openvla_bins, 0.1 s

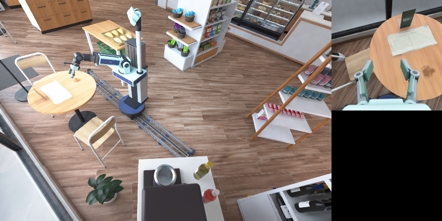R -1013 -376 1555, -58 74 34, -59 -67 45, 70. Base. Camera 1411, 11 -62 -78

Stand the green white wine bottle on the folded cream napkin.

128 128 128 128 128 128 186 130 138 133
